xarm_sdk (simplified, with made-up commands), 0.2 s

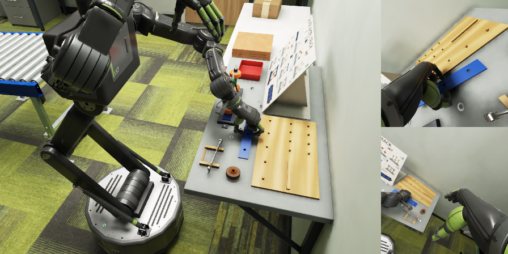R 405 -136 1281, 0 0 -100, 100 0 0, 96, tips 15 -12 123, 21 106 124, 4 106 125, -13 107 122, -28 104 102. L 554 32 812, 5 0 -100, -100 3 -5, 19, tips 17 -23 106, 17 -69 108, 6 -45 63, -10 -42 56, -22 -42 51. Base. Camera 595 -816 1599, -22 71 -67, 96 27 -3
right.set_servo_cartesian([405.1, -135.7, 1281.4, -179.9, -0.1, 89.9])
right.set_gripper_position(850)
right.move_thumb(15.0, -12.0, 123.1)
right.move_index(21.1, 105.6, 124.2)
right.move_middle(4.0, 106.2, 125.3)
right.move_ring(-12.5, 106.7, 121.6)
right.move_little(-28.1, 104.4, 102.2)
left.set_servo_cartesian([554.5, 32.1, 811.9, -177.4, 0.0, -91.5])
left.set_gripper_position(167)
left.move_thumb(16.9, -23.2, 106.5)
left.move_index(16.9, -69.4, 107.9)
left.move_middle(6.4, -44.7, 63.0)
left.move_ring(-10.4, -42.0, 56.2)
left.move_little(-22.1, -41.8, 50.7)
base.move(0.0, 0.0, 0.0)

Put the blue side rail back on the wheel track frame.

right.set_servo_cartesian([405.1, -135.7, 1281.4, -179.9, 0.0, 89.9])
left.set_servo_cartesian([554.0, 32.2, 803.7, -177.4, 0.0, -91.5])
left.set_gripper_position(34)
left.move_thumb(16.7, -27.2, 104.9)
left.move_index(18.0, -62.9, 105.8)
left.move_middle(6.4, -44.7, 62.9)
left.move_ring(-10.7, -42.2, 56.1)
left.move_little(-21.5, -41.3, 50.9)
